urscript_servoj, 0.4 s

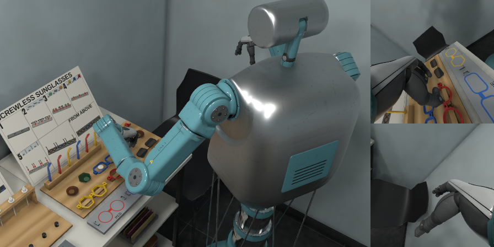R joints 35 10 -12 119 9 -112 16, 485 -201 309, 0 0 -100, 100 0 0, 96, tips 15 -12 123, 21 106 124, 4 106 125. L joints -2 39 7 95 72 -74 -56, 370 359 90, -5 -5 -100, -62 78 -1, 21, tips 17 -21 107, 17 -70 107, 6 -44 74. Torso joints 425. Base. Camera -757 772 1264, 66 -38 -65, -45 -89 7
servoj([0.6048, 0.1706, -0.2024, 2.0801, 0.1594, -1.9494, 0.2788]) # right
rq_move(0) # right
set_thumb([0.015, -0.012, 0.123]) # right
set_index([0.021, 0.106, 0.124]) # right
set_middle([0.004, 0.106, 0.125]) # right
servoj([-0.0279, 0.6736, 0.1138, 1.6525, 1.2528, -1.2971, -0.9783]) # left
rq_move(199) # left
set_thumb([0.017, -0.021, 0.107]) # left
set_index([0.017, -0.070, 0.107]) # left
set_middle([0.006, -0.044, 0.074]) # left
set_torso([0.425])
set_base([0.000, 0.000, 0.0000])

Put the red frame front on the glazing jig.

servoj([0.0760, 0.6996, 0.0545, 1.3159, 1.3765, -1.3565, -1.3898]) # left
rq_move(207) # left
set_thumb([0.017, -0.024, 0.107]) # left
set_index([0.016, -0.070, 0.108]) # left
set_middle([0.006, -0.044, 0.075]) # left
set_base([0.000, 0.000, -0.0003])
